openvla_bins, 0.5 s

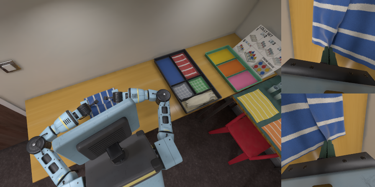R -203 24 1202, -23 0 97, -33 -94 -8, 1. L -416 106 1148, -23 0 97, 33 94 8, 2. Base. Camera 1943, 4 -46 -89

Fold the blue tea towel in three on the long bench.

131 139 137 153 118 134 0 130 140 136 152 118 134 0 128 128 128
